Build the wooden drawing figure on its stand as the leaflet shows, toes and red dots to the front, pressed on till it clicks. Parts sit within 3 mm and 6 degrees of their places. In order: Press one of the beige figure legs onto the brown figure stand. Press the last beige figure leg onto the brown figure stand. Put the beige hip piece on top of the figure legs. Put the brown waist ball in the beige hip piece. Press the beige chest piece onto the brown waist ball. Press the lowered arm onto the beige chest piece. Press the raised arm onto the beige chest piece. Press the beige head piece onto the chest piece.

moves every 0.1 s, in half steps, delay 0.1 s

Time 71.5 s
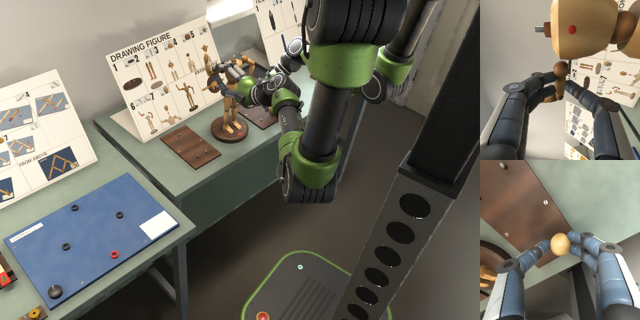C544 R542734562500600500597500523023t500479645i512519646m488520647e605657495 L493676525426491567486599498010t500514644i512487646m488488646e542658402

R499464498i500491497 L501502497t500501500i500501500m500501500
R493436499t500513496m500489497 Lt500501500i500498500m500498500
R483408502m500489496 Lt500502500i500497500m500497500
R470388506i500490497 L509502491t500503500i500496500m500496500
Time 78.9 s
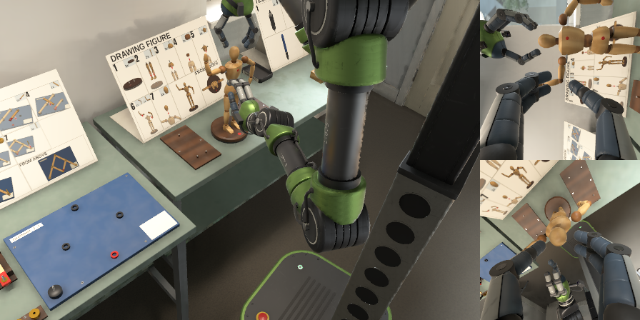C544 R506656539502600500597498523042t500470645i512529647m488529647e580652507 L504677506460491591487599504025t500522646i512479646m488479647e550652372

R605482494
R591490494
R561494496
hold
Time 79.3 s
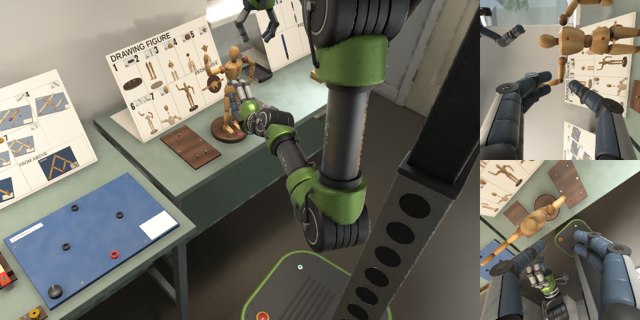C544 R519652538502600500597498523042t500470645i512529647m488529647e588654505 L504677506460491591487599504025t500522646i512479646m488479647e550652372

hold
hold
hold
hold
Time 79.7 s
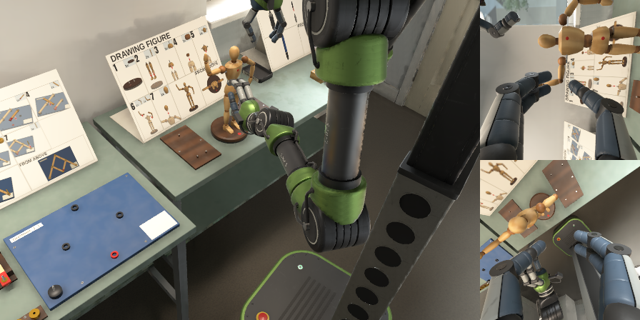C544 R524652538503600500597498523042t500470645i512529647m488529647e590655504 L504677506460491591487599504025t500522646i512479646m488479647e550653372

hold
hold
hold
hold
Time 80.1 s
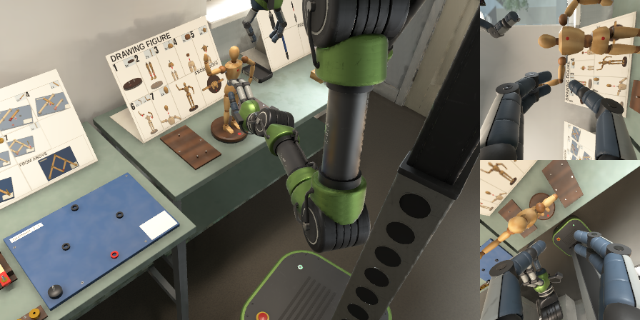C544 R524651538503600500597497523042t500470645i512529647m488529647e589655504 L504677506460491591487599504025t500522646i512479646m488479647e550653372

hold
hold
hold
hold
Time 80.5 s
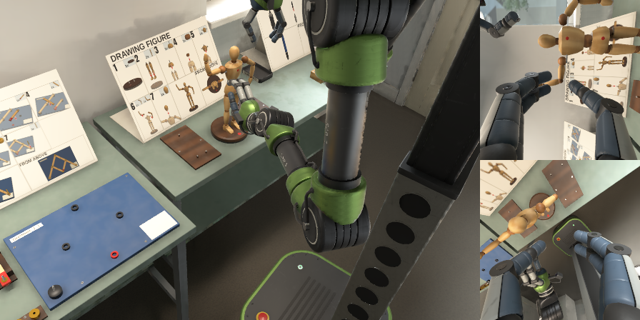C544 R524652538503600500597497523042t500470645i512529647m488529647e589655504 L504677506460491591487599504025t500522646i512479646m488479647e550653372

hold
hold
hold
hold
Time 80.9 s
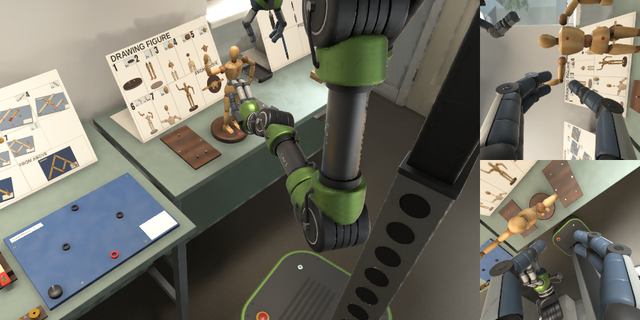C544 R524651538503600500597497523042t500470645i512529647m488529647e589655504 L504677506460491591487599504025t500522646i512479646m488479647e550653372

done
